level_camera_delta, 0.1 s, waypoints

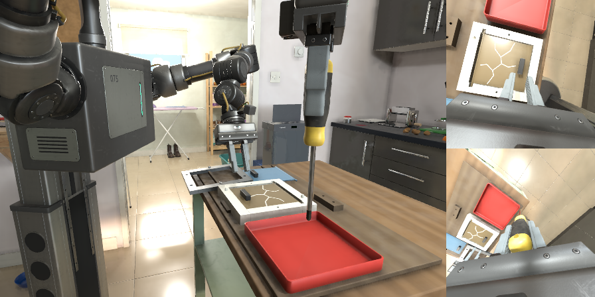R 111 20 314, 0 100 0, -38 0 -92, 32. L 48 211 666, 14 88 -46, -96 0 -28, 23. Base. Camera 1216, 0 23 97, 100 0 0

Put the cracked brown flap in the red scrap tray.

R500499501499499500468 L500500496498500500500 B500500500
